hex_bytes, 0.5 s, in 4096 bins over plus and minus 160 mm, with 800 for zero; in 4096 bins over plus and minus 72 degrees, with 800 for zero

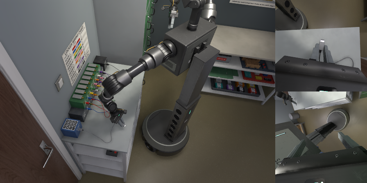R 310 869 1414, -8 83 -55, 3 55 83, 110. L -60 1294 734, 39 90 -19, -44 0 -90, 16. Base. Camera 1348, 3 77 63, 100 -5 0

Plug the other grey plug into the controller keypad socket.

8008008008008008000006618C03F5A7D82C317FFF800800800
